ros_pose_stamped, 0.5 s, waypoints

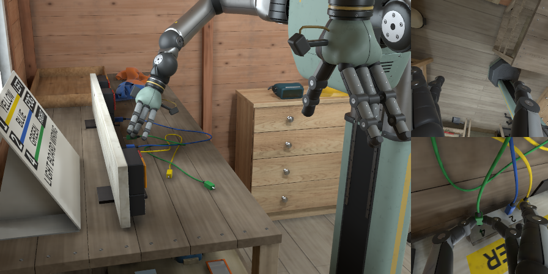R 526 -337 56, 54 26 -80, 8 93 36, 7, tips 0 -14 143, 23 80 145, 0 11 145, -23 78 145. L 435 468 326, 0 0 -100, 0 -100 0, 126, tips 0 76 145, 23 -101 130, 0 -74 147, -23 -101 130. Base. Camera 889 1013 541, -38 -86 -34, -92 40 1
right_pose: {position: {x: 0.5255, y: -0.3373, z: 0.0558}, orientation: {x: 0.089, y: 0.944, z: 0.165, w: 0.271}}
right_gripper: {position: 0.0074}
right_thumb: {thumb_x: 0.0000, thumb_y: -0.0140, thumb_z: 0.1434}
right_index: {index_x: 0.0230, index_y: 0.0795, index_z: 0.1448}
right_middle: {middle_x: 0.0000, middle_y: 0.0112, middle_z: 0.1454}
right_ring: {ring_x: -0.0230, ring_y: 0.0781, ring_z: 0.1452}
left_pose: {position: {x: 0.4349, y: 0.4684, z: 0.3255}, orientation: {x: 1.000, y: 0.000, z: -0.001, w: 0.000}}
left_gripper: {position: 0.1261}
left_thumb: {thumb_x: 0.0000, thumb_y: 0.0755, thumb_z: 0.1450}
left_index: {index_x: 0.0230, index_y: -0.1013, index_z: 0.1304}
left_middle: {middle_x: 0.0000, middle_y: -0.0741, middle_z: 0.1465}
left_ring: {ring_x: -0.0230, ring_y: -0.1013, ring_z: 0.1304}
base: {forward: 0.0000, left: 0.0000, turn_left: 0.000}

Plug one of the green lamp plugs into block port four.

right_pose: {position: {x: 0.5267, y: -0.3365, z: 0.0539}, orientation: {x: 0.089, y: 0.944, z: 0.165, w: 0.271}}
right_gripper: {position: 0.0000}
right_thumb: {thumb_x: 0.0000, thumb_y: 0.0054, thumb_z: 0.1336}
right_index: {index_x: 0.0230, index_y: 0.0792, index_z: 0.1450}
right_middle: {middle_x: 0.0000, middle_y: -0.0193, middle_z: 0.1278}
left_pose: {position: {x: 0.4348, y: 0.4684, z: 0.3255}, orientation: {x: 1.000, y: 0.000, z: -0.001, w: 0.000}}
left_thumb: {thumb_x: 0.0000, thumb_y: 0.0757, thumb_z: 0.1449}
left_index: {index_x: 0.0230, index_y: -0.1030, index_z: 0.1287}
left_ring: {ring_x: -0.0230, ring_y: -0.1030, ring_z: 0.1287}
base: {forward: -0.0001, left: 0.0000, turn_left: 0.000}
